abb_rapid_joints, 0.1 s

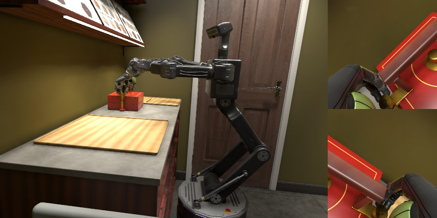R joints 100 29 -105 68 74 -58 50, 678 -182 987, 0 0 -100, 100 -6 0, 17, tips 14 30 124, 22 62 125, 5 63 125, -10 43 56, -22 42 51. L joints 90 16 -85 61 64 -66 41, 675 62 988, 0 1 -100, -99 16 0, 16, tips 17 -31 124, 24 -64 125, 6 -61 124, -10 -43 56, -22 -42 51. Torso joints 401. Base. Camera 289 1425 1196, 7 -97 -22, -100 -8 4
T_ROB_R: MoveAbsJ [100.4,28.6,-104.5,67.9,74.0,-58.0,50.5], vmax, fine, tool0;
T_ROB_R: g_MoveTo 17.0;
T_ROB_R: Set_thumb [14.2,30.5,124.0];
T_ROB_R: Set_index [22.0,62.2,125.0];
T_ROB_R: Set_middle [4.6,62.7,125.1];
T_ROB_R: Set_ring [-9.9,43.4,55.7];
T_ROB_R: Set_little [-22.0,41.7,50.9];
T_ROB_L: MoveAbsJ [90.3,15.6,-84.8,61.4,64.0,-65.6,40.8], vmax, fine, tool0;
T_ROB_L: g_MoveTo 16.2;
T_ROB_L: Set_thumb [16.6,-31.5,123.5];
T_ROB_L: Set_index [24.2,-63.9,125.3];
T_ROB_L: Set_middle [5.7,-61.5,124.5];
T_ROB_L: Set_ring [-10.4,-43.3,55.6];
T_ROB_L: Set_little [-21.9,-42.0,50.9];
Set_torso [401.1];
Set_base [0.0,0.0,0.0];

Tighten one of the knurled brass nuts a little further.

T_ROB_R: MoveAbsJ [100.5,28.6,-104.6,68.0,73.8,-58.2,51.0], vmax, fine, tool0;
T_ROB_R: g_MoveTo 1.7;
T_ROB_R: Set_thumb [23.2,65.5,108.0];
T_ROB_R: Set_index [19.8,42.5,116.8];
T_ROB_R: Set_middle [5.1,44.6,116.2];
T_ROB_R: Set_ring [-10.0,43.6,55.5];
T_ROB_R: Set_little [-21.6,41.8,50.8];
T_ROB_L: MoveAbsJ [89.7,16.0,-83.7,60.7,66.4,-63.8,35.0], vmax, fine, tool0;
T_ROB_L: g_MoveTo 1.1;
T_ROB_L: Set_thumb [13.3,-59.2,111.6];
T_ROB_L: Set_index [21.2,-45.9,118.3];
T_ROB_L: Set_middle [5.7,-50.5,119.5];
T_ROB_L: Set_ring [-10.6,-43.7,55.3];
T_ROB_L: Set_little [-21.2,-41.3,51.2];
